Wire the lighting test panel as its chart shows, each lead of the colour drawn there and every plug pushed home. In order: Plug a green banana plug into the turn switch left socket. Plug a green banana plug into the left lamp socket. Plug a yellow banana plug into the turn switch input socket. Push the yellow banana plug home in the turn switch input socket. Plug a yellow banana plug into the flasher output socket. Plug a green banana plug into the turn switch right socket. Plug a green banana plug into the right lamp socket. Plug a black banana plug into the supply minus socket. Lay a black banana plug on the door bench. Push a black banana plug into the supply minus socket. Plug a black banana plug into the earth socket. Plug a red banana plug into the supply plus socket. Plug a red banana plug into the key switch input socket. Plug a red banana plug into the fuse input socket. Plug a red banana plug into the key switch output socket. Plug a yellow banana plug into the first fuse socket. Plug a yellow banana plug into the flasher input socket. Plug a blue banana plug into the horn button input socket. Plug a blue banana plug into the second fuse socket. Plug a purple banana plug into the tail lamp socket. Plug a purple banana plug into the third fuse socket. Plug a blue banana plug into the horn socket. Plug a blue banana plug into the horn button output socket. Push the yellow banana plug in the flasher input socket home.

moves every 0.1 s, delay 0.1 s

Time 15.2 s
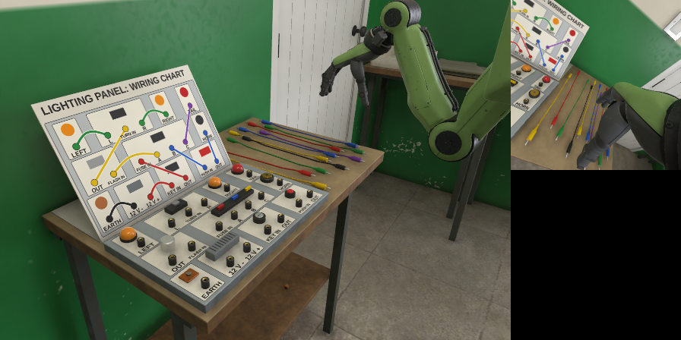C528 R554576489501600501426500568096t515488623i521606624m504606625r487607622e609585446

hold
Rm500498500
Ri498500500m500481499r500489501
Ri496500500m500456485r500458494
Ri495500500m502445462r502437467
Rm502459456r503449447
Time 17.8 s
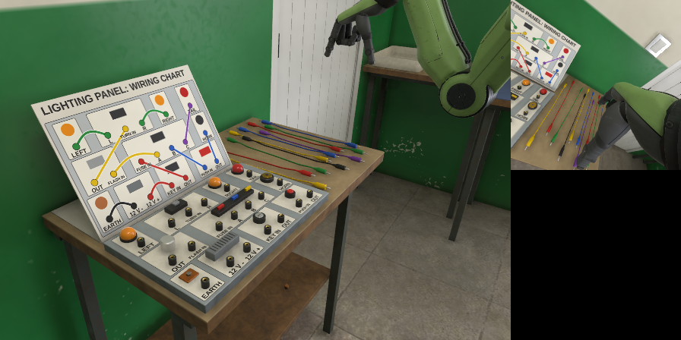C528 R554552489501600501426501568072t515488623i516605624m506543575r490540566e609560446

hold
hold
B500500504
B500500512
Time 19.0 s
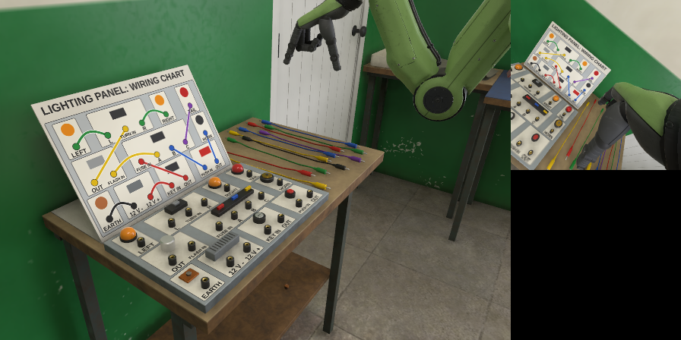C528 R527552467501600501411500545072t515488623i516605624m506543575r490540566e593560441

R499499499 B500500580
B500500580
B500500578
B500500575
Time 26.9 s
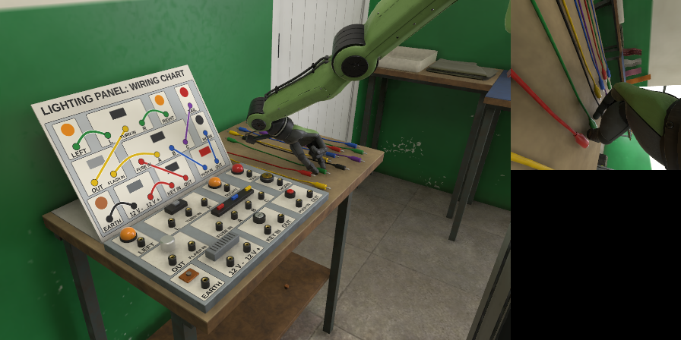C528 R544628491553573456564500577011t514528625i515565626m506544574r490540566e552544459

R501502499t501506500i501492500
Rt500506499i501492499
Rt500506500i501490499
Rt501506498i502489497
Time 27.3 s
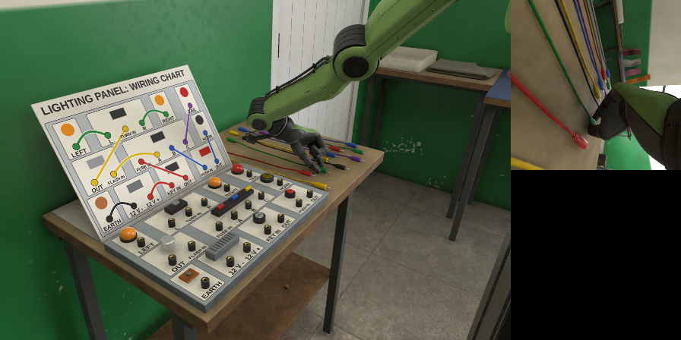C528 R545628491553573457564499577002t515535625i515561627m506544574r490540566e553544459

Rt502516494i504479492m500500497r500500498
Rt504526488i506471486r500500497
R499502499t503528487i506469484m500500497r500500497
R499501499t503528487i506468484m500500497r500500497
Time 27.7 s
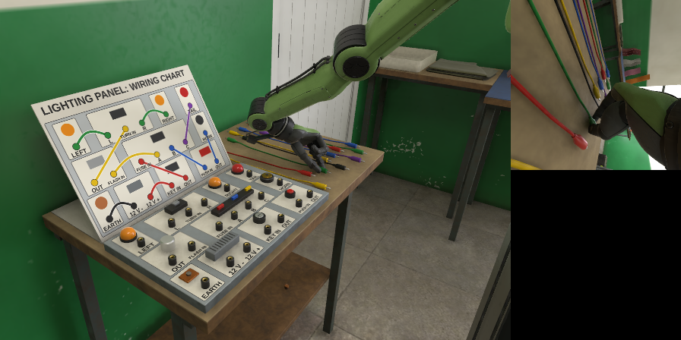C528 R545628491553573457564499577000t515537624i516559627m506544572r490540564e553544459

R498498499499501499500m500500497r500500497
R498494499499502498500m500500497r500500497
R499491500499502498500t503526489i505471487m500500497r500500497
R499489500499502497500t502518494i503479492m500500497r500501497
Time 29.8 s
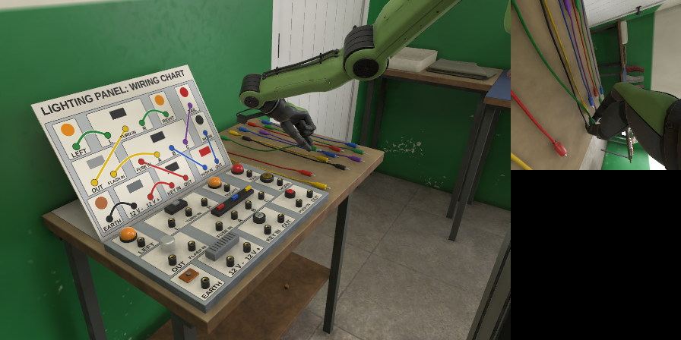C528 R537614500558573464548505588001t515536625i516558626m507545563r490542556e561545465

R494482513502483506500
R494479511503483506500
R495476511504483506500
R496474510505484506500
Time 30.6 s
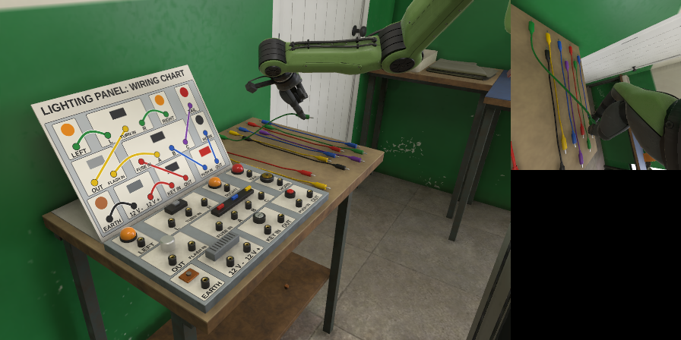C528 R531594511553585503499498600001t515536625i516558626m507545563r490543556e583544478

R495462507508484503500t502515495
R495462507509485502500i502484494
R495461507510485502500
R495462506510486501500
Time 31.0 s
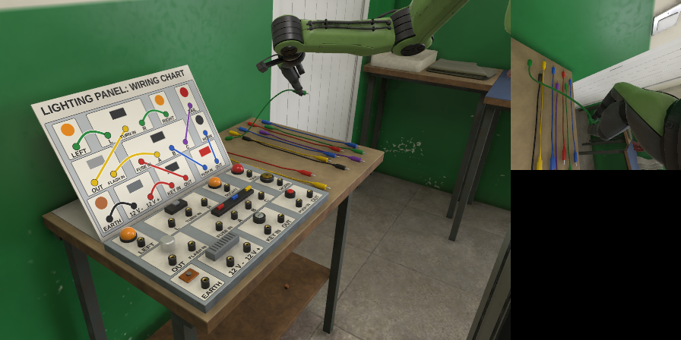C528 R528578515545586525475485596000t516536625i517558627m507545563r490543556e589536487

R495463506510487500500
R495464506510487499500
R496465505511488498500
R497466503511489497500
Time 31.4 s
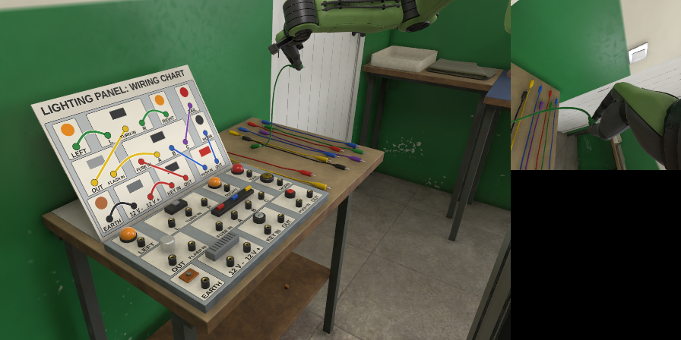C528 R526561518537580546456471585000t516536625i516558627m507545563r490543556e593523496

R497467502511490497500
R496469503511491496500
R496471503511492495500
R496474502510493495500
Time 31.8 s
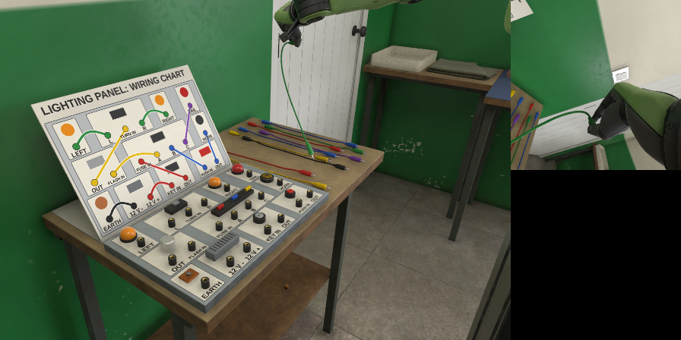C528 R524547520532570564442461572000t516536625i516558627m507545563r490543556e592509502

R496478502509494496500
R497481501508495496500
R498485501506497497500
R498489500505498497500
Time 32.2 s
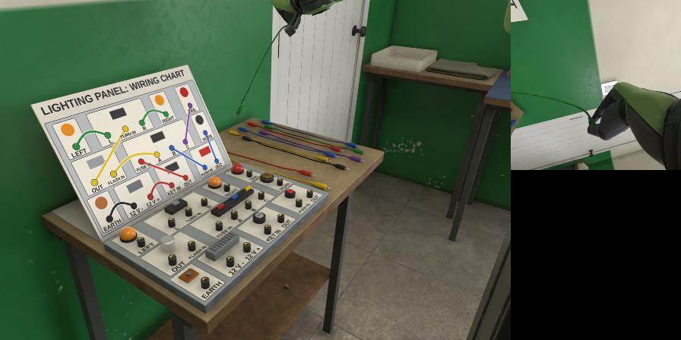C528 R522536521529558576433456560000t516536625i516558627m507545563r490543556e589497505

R499492500
R499495500502499499500
hold
hold
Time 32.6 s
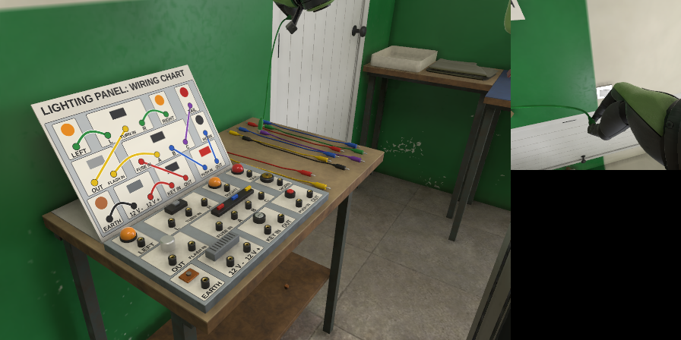C528 R522533522529554579430455556000t516536625i516558627m507545563r490543556e588493506

hold
hold
hold
R501500500
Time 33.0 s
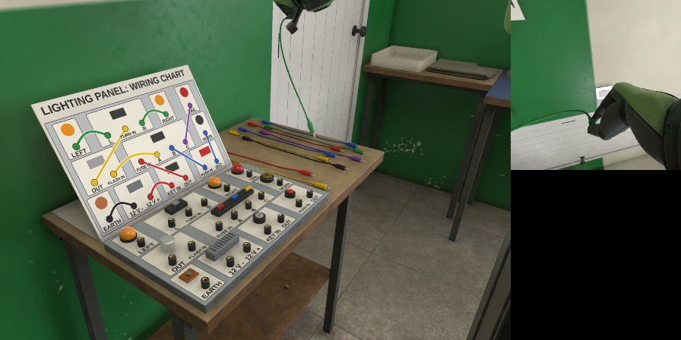C528 R521533522529553580430455556000t516536625i516558627m507545563r490543556e588492506

hold
hold
hold
hold
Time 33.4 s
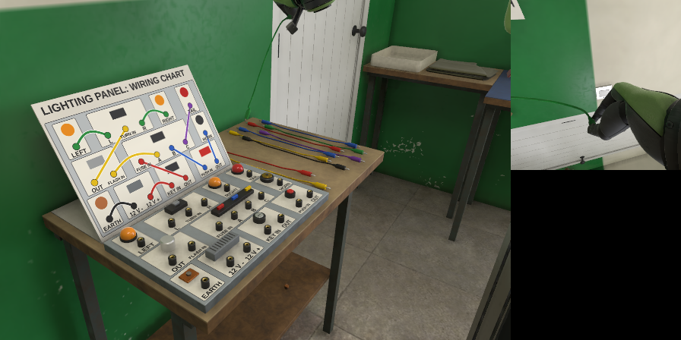C528 R522533522529553580430455556000t516536625i516558627m507545563r490543556e588492506

hold
hold
hold
hold
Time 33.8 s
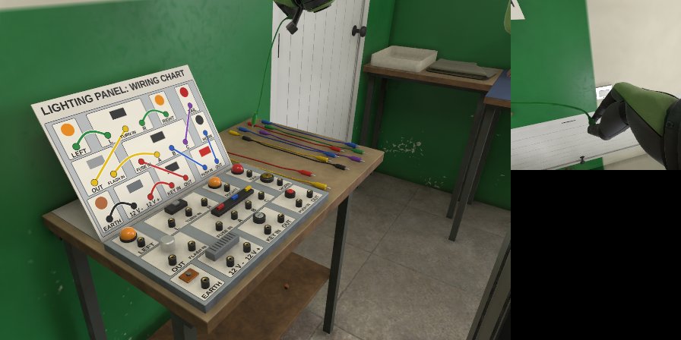C528 R522533522529553580430455556000t516536625i516558627m507545563r490543556e588492506

hold
hold
hold
hold
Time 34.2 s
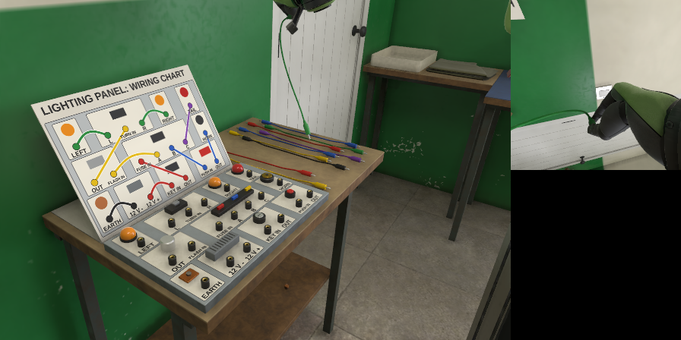C528 R522533522529553580430455556000t516536625i516558627m507545563r490543556e588492506

hold
hold
hold
hold
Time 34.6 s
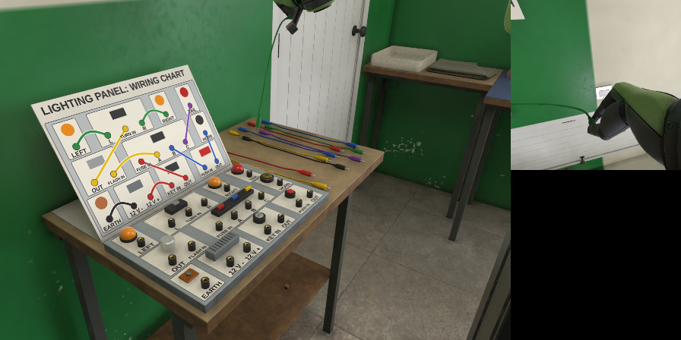C528 R522533522529553580430455556000t516536625i516558627m507545563r490543556e588492506

hold
hold
hold
hold
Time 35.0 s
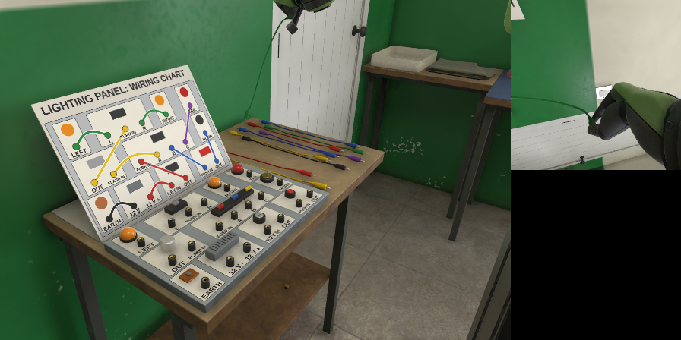C528 R522533522529553580430455556000t516536625i516558627m507545563r490543556e588492506

hold
hold
hold
hold
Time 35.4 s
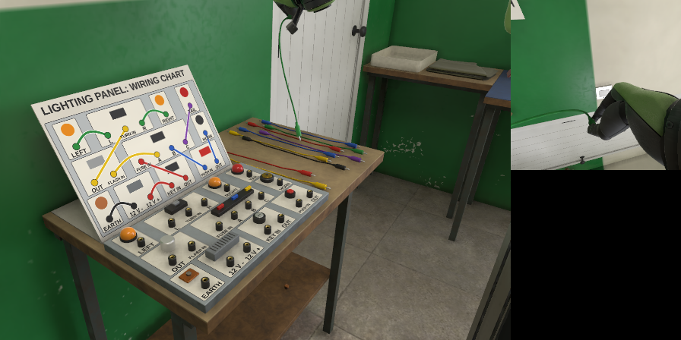C528 R522533522529553580430455556000t516536625i516558627m507545563r490543556e588492506

hold
hold
hold
hold
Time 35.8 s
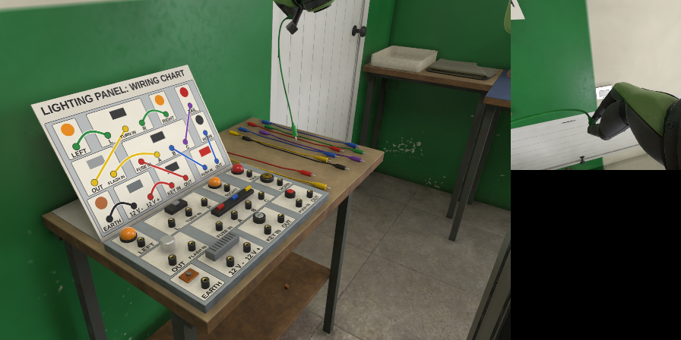C528 R522533522529553580430455556000t516536625i516558627m507545563r490543556e588492506

hold
hold
hold
hold
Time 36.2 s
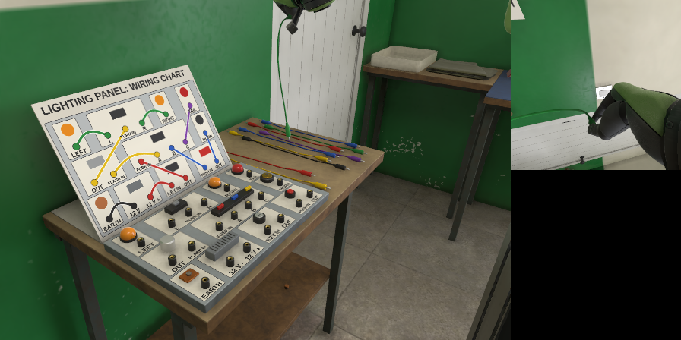C528 R522533522529553580430455556000t516536625i516558627m507545563r490543556e588492506

hold
hold
hold
hold
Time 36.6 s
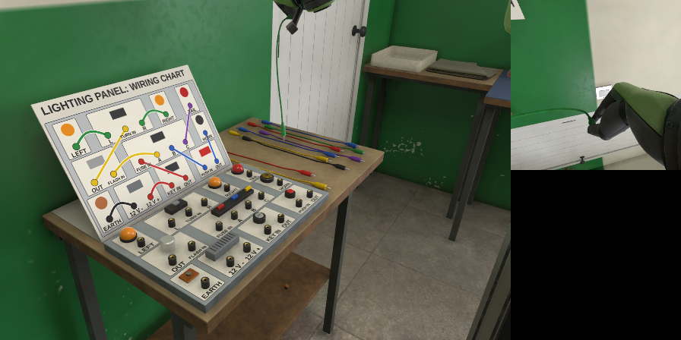C528 R522533522529553580430455556000t516536625i516558627m507545563r490543556e588492506

hold
hold
hold
hold
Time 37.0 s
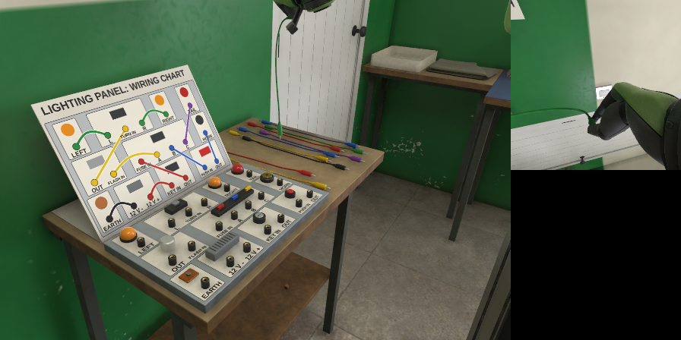C528 R522533522529553580430455556000t516536625i516558627m507545563r490543556e588492506

hold
hold
hold
hold
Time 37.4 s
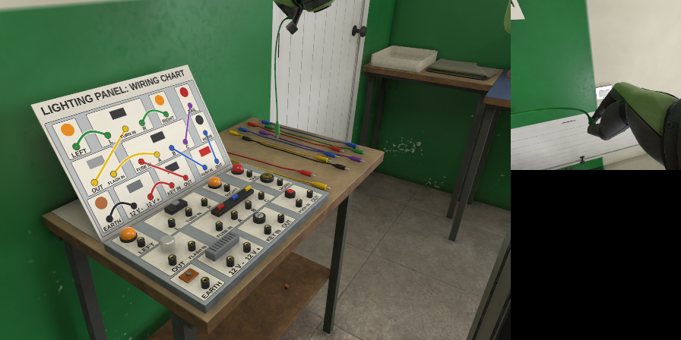C528 R522533522529553580430455556000t516536625i516558627m507545563r490543556e588492506

hold
hold
hold
hold
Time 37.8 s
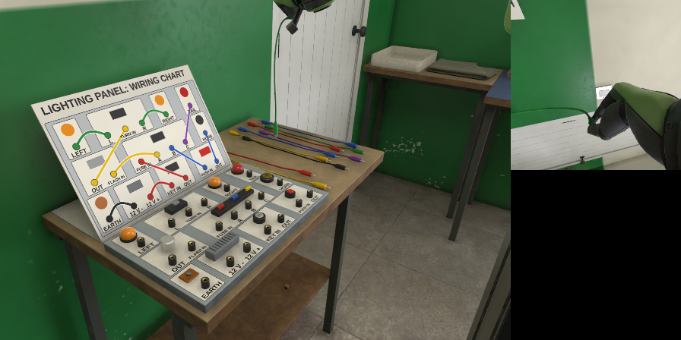C528 R522533522529553580430455556000t516536625i516558627m507545563r490543556e588492506

hold
hold
hold
hold
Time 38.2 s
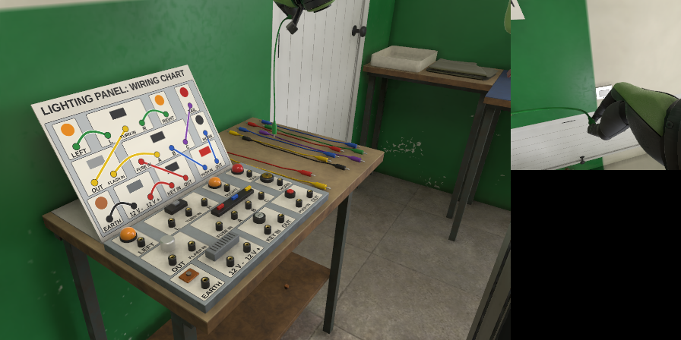C528 R522533522529553580430455556000t516536625i516558627m507545563r490543556e588492506

hold
hold
hold
hold
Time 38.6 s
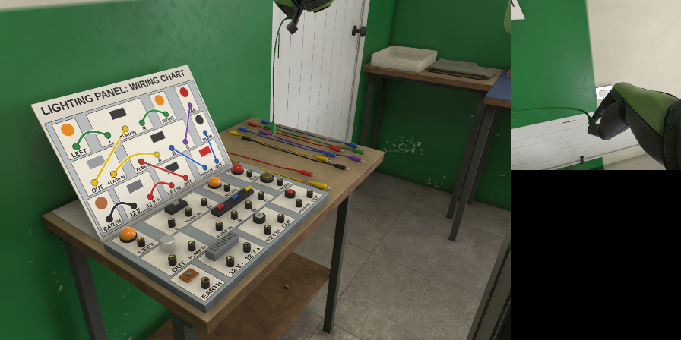C528 R522533522529553580430455556000t516536625i516558627m507545563r490543556e588492506

hold
hold
hold
hold
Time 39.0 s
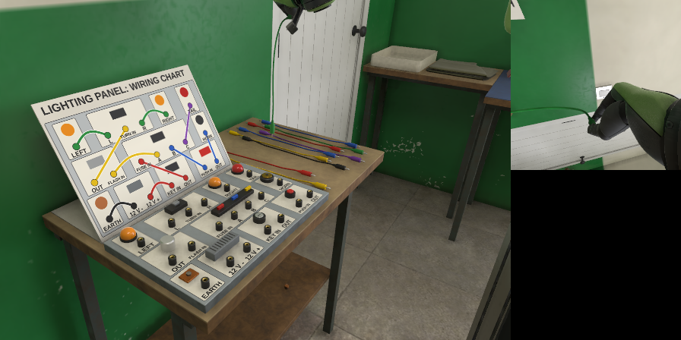C528 R522533522529553580430455556000t516536625i516558627m507545563r490543556e588492506

hold
hold
hold
hold
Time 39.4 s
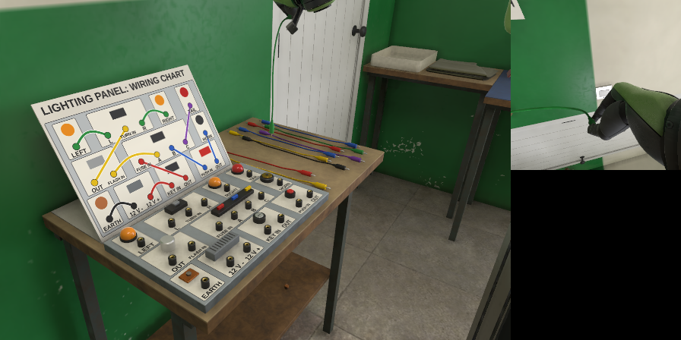C528 R522533522529553580430455556000t516536625i516558627m507545563r490543556e588492506

hold
hold
hold
hold
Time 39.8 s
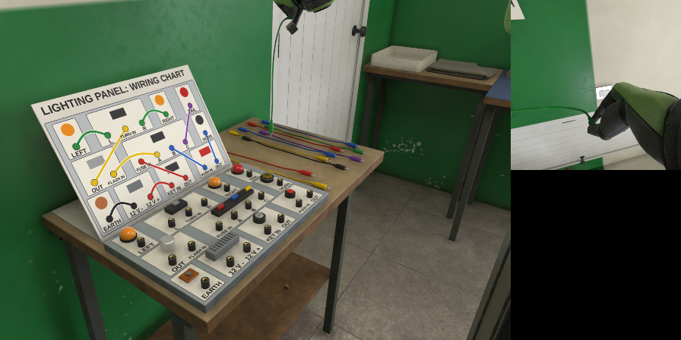C528 R522533522529553580430455556000t516536625i516558627m507545563r490543556e588492506

hold
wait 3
R499499499
R498499498499499501500
R497499496498499502500
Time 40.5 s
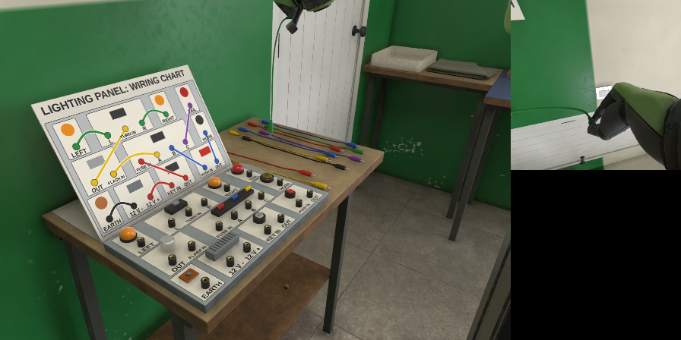C528 R521532521529553580430455556000t516536625i516558627m507545563r490543556e588492506

R496499494498498503500
R494498492497498504500
R492497490496497505500
R490497488495496506500
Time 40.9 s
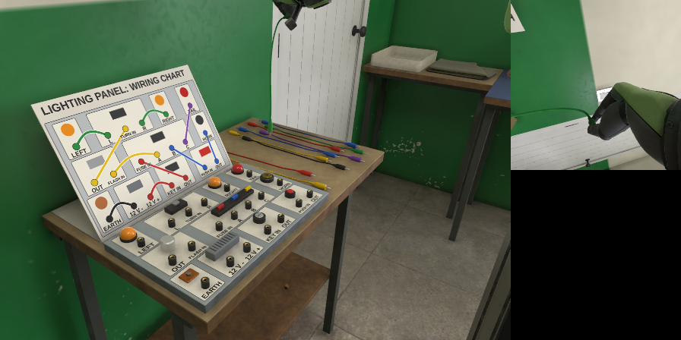C528 R519532519524558578431454556000t516536625i516558627m507545563r490543556e588494506

R488497487494496508500
R487496485493496509500
R485496482492495509500
R484496481491494510500
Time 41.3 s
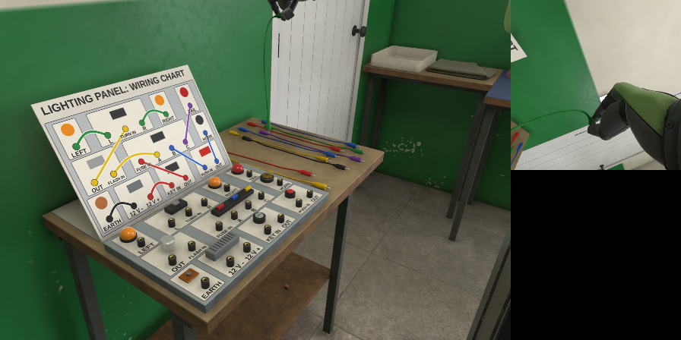C528 R513531512512567573433451556000t516536625i516558627m507545563r490543556e588498505

R484497480491494510500
R483497480491493510500
R482497480491493510500
R483497479490494511500
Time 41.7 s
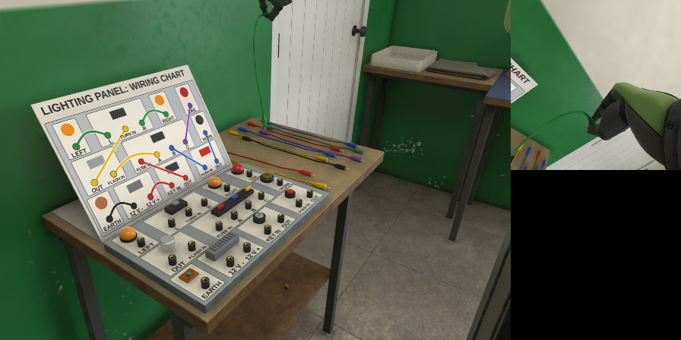C528 R505529503495577564435449557000t516536625i516558627m507545563r490543556e588505503

R484498477490494510500
R484499477490494510500
R484500477490494510500
R484500476489494509500
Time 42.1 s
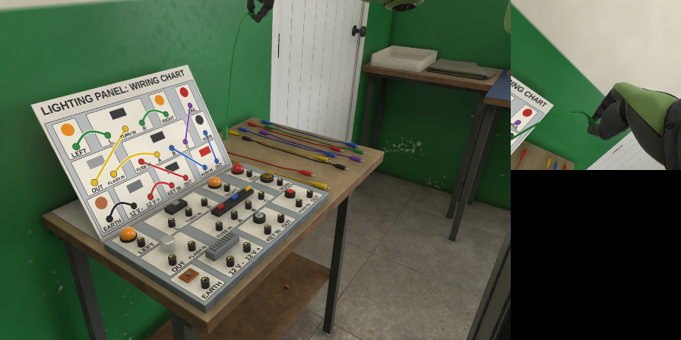C528 R497529493478584550438448559000t516536625i516558627m507545563r490543556e586514500

R483501475489494509500
R483501475489494509500
R483502474489494509500
R484502473488494508500
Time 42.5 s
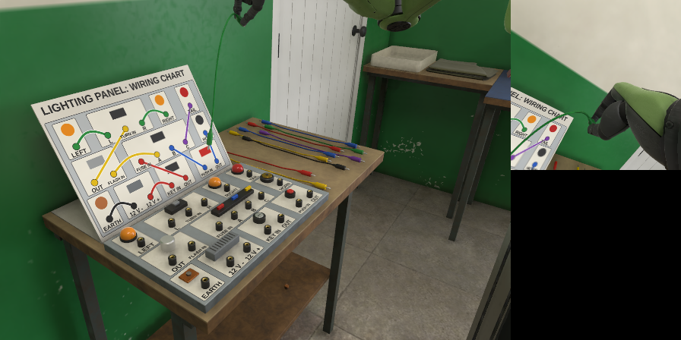C528 R490529482463587534440450562000t516536625i516558627m507545563r490543556e583525494

R485502472488494508500
R484502472488494508500
R483502472488495508500
R483502472488495507500
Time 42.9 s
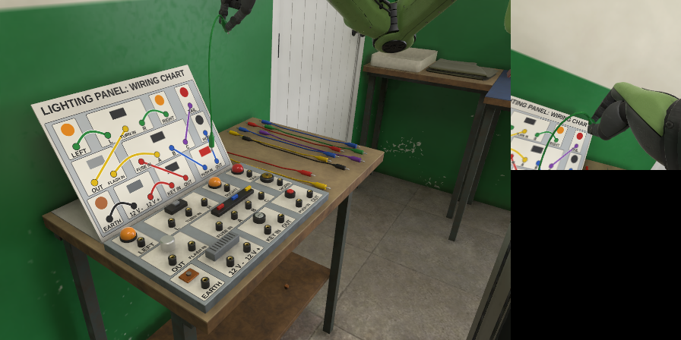C528 R482529470451586515440454565001t516536625i516558627m507545563r490543556e579535486

R483503471487495507500
R482503470487495507500
R482503469487495506500
R482503468487495506500
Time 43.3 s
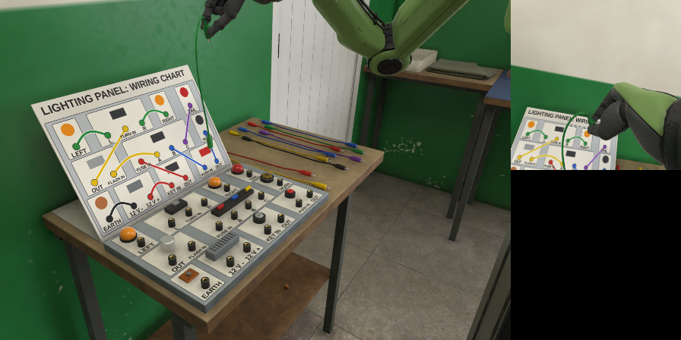C528 R474530456442581495439461569001t516536625i516558627m507545563r490543556e574545474

R482504467487495506500
R483505466487495505500
R483505466487496504500
R483505465487496503500
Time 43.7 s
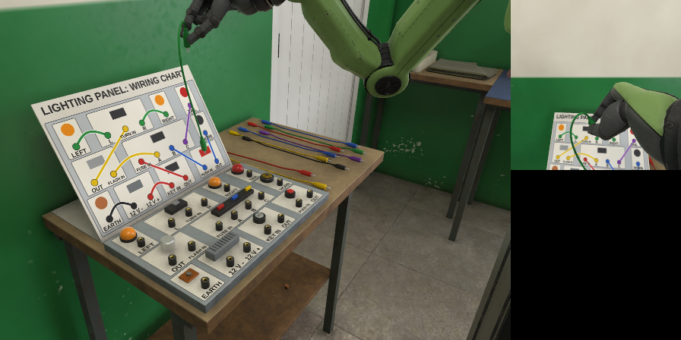C528 R467531442437574476437470572001t516536625i516558627m507545563r490543556e570553459

R484506465487496503500
R485507467488496502500
R486508469490497501500
R487509472491497501500
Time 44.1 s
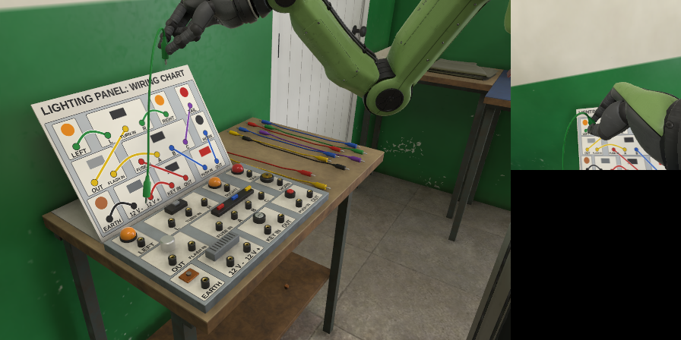C528 R460534427436566460434481573000t516536625i516558627m507545563r490543556e565557444

R488509475492497500500
R490509479494498500500
R492508482495498500500
R495507486496498499500
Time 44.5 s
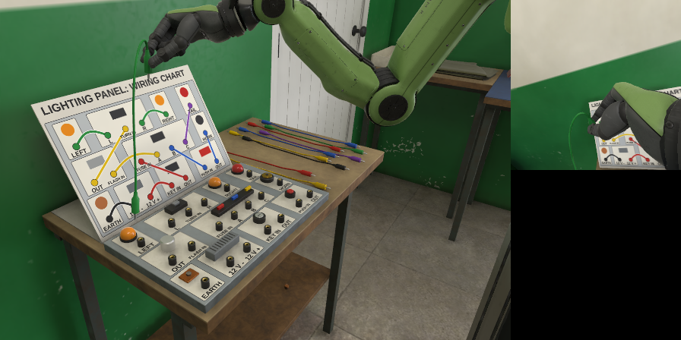C528 R455537417438561451431488572000t516536625i516558627m507545563r490543556e563559433

R497505489
R498503493498499500500
R499502496
R500502498
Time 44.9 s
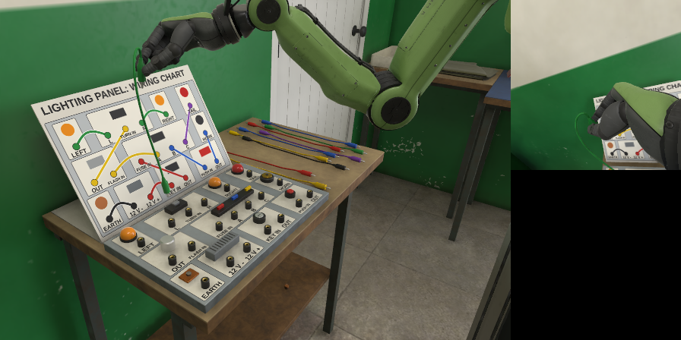C528 R453539413439559448430491571000t516536625i516558627m507545563r490543556e563559428

hold
hold
hold
hold
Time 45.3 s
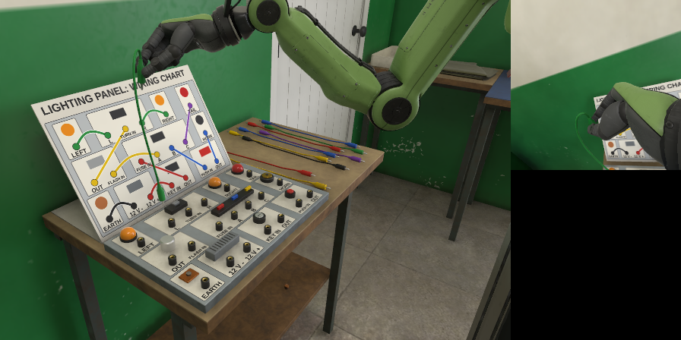C528 R453540412439559447430491571000t516536625i516558627m507545563r490543556e563559428

hold
hold
hold
hold
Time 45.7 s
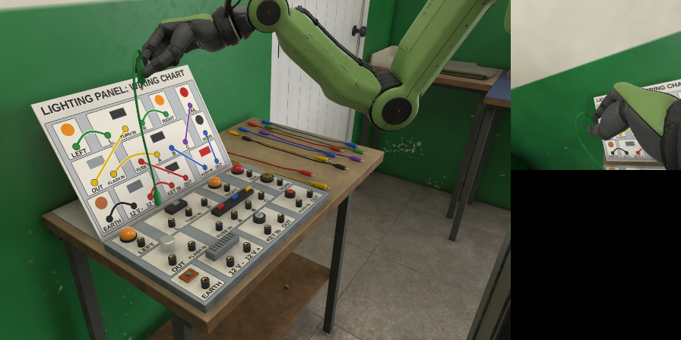C528 R453540412439559447430491571000t516536625i516558627m507545563r490543556e563559428

hold
hold
hold
hold
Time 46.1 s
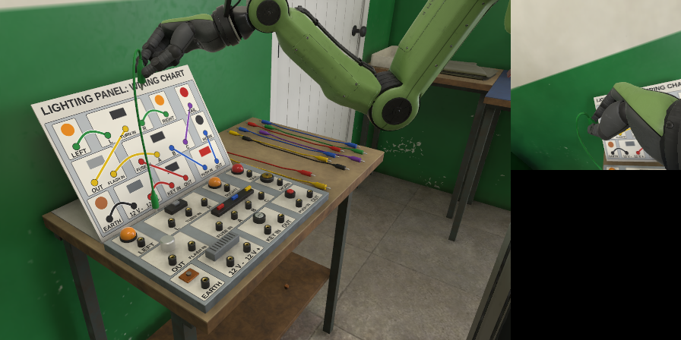C528 R453540412439559447430491571000t516536625i516558627m507545563r490543556e563559428

hold
hold
hold
hold
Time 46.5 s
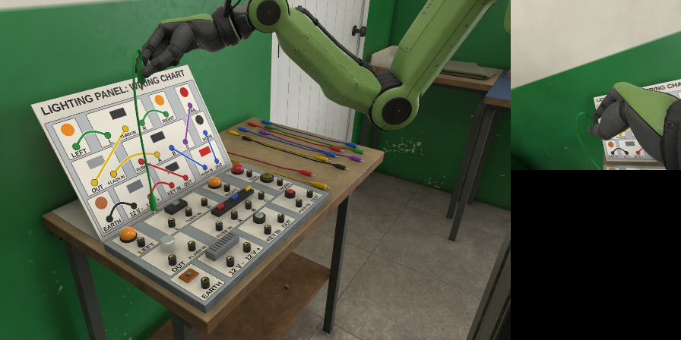C528 R453540412439559447430491571000t516536625i516558627m507545563r490543556e563559428

hold
hold
hold
hold
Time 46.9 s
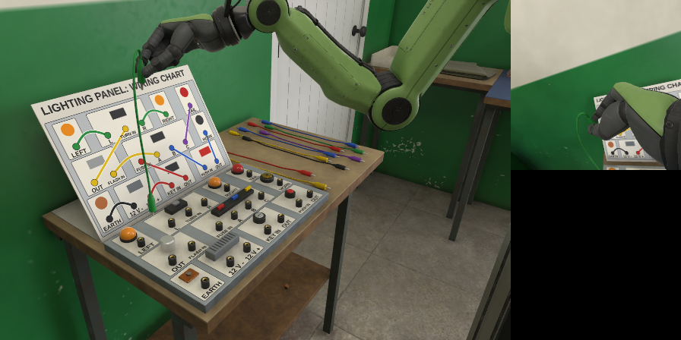C528 R453540412439559447430491571000t516536625i516558627m507545563r490543556e563559428

hold
hold
hold
hold
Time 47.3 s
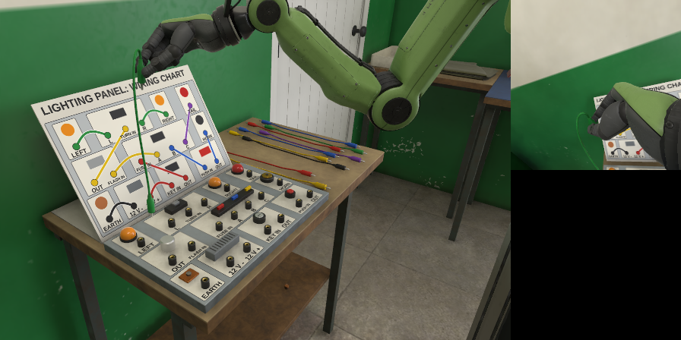C528 R453540412439559447430491571000t516536625i516558627m507545563r490543556e563559428

hold
hold
hold
hold
